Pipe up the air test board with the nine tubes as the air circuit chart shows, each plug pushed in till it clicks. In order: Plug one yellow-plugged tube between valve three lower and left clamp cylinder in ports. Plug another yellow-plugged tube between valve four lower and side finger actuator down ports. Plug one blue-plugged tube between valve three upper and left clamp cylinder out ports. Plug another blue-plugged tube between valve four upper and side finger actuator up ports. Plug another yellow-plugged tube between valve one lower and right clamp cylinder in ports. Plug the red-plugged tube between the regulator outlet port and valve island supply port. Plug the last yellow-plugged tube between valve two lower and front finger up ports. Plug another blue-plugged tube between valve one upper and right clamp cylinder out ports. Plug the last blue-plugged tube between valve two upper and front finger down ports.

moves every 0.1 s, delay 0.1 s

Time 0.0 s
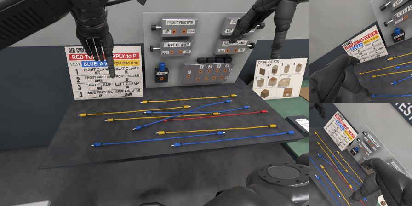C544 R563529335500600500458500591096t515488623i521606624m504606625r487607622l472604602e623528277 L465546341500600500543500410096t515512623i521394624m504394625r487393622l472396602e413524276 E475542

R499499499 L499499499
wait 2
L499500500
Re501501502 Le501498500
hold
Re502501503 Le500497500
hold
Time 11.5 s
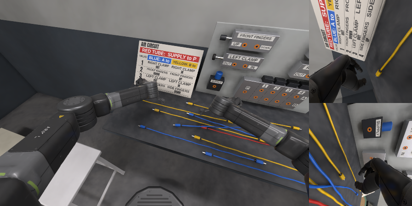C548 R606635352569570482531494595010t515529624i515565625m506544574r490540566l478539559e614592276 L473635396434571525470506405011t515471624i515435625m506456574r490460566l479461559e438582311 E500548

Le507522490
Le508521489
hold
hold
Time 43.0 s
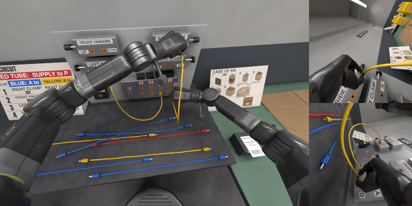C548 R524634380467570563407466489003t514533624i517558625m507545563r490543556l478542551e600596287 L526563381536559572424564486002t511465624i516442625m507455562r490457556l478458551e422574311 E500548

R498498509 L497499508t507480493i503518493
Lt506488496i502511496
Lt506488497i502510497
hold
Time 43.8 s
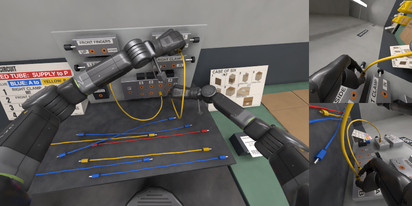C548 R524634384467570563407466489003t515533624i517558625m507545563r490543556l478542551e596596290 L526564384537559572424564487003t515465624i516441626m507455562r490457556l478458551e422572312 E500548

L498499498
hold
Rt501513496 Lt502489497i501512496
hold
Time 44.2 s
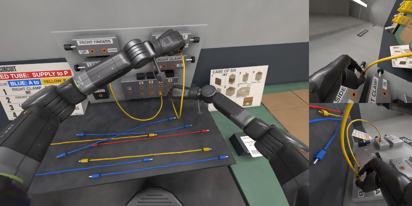C548 R524634384467570563407466489003t515533624i517558625m507545563r490543556l478542551e596596290 L525564384537558572424564487003t515465624i516441626m507455562r490457556l478458551e422572312 E500548

hold
hold
hold
hold
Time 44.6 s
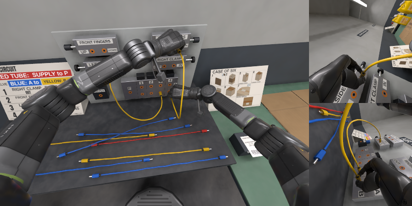C548 R524634384467570563407466489003t514533624i517558625m507545563r490543556l478542551e596596290 L525564384537559572424564487003t514466624i516441625m507455562r490457556l478458551e422572312 E500548

hold
hold
hold
hold
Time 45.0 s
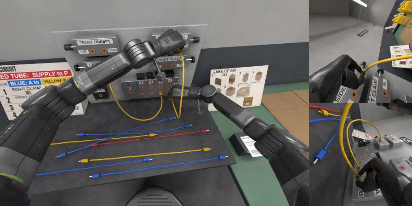C548 R524634384467570563407466489003t514533624i517558625m507545563r490543556l478542551e596596290 L525564384537559572424564487003t514466624i516441625m507455562r490457556l478458551e422572312 E500548

hold
hold
hold
hold
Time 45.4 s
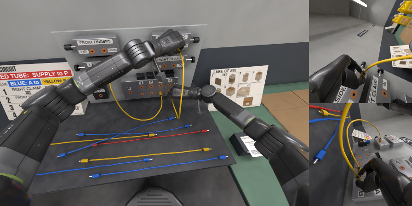C548 R524634384467570563407466489003t514533624i517558625m507545563r490543556l478542551e596596290 L525564384537559572424564487003t514466624i516441625m507455562r490457556l478458551e422572312 E500548

hold
hold
hold
R499499499
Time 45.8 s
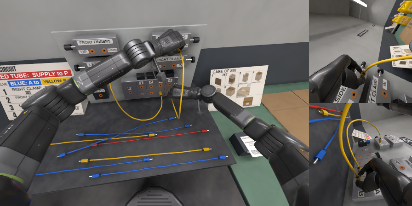C548 R524634384467570563407466489003t514533624i517558625m507545563r490543556l478542551e596596290 L525564384537559572424564487003t514466624i516441625m507455562r490457556l478458551e422572312 E500548

hold
hold
hold
hold
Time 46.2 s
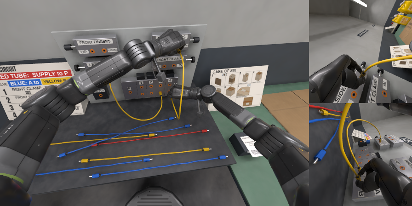C548 R523634384467570563407466489003t514533624i517558625m507545563r490543556l478542551e596596290 L525564384537559572424564487003t514466624i516441625m507455562r490457556l478458551e422572312 E500548

hold
R499499500501503500500 L499498501499502499500
R498499501502506500500 L498498502498503499500
R498499501503508500500 L498498504497503499500
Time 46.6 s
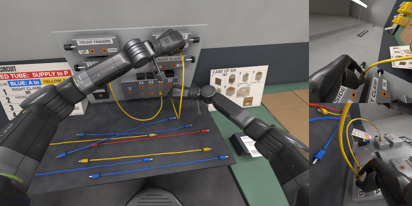C548 R523634384468570564406466491003t514533624i517558625m507545563r490543556l478542551e596596290 L525563384538559571425564487003t514466624i516441625m507455562r490457556l478458551e422571312 E500548

R497498501503508501500 L498498504497503500500
R498499502 L498498504498502500500
R498499504501502500500 L497497505t501488497
R498498505 L498499503
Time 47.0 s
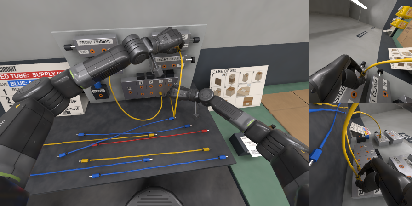C548 R523634386474567569406465498003t514533624i517558625m507545563r490543556l478542551e597597289 L525563386541561568424564488003t514466624i516441625m507455562r490457556l478458551e421565313 E500548

R498498506 L499499502
R499499505 L500500499503498500500
R500499505t502515495i501488496 L500499499506496501500
Rt502518494i502485495 L500500500507494501500
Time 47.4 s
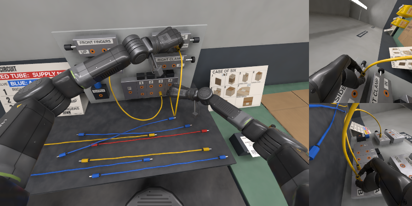C548 R523634388474567569406466498003t514533624i517558625m507545563r490543556l478542551e595597290 L525564388539560570424564488003t513466625i516441625m507455562r490457556l478458551e421565313 E500548

Rt502520493i502483494 L499499502507494501500
Rt503522492i503480492 L499500503505496500500
R500498502t503524490i503477490 L498500504t501487495i502513495
Rt504527489i505475489 L497499504t501484494i503515494
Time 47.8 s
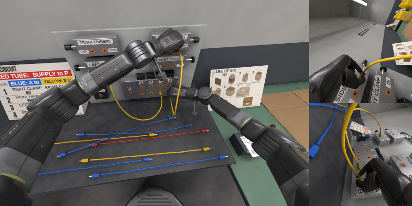C548 R523634389474567569406466498002t514534624i516558625m507545563r490543556l478542551e594597291 L525563388534554577424564488003t514466625i516442625m507455562r490457556l478458551e424573313 E500548

Lt501481493i503518493
Rt504526489i502475488 Lt501478492i503519492
Lt502476490i504522490
L498499501t503473489i505524489
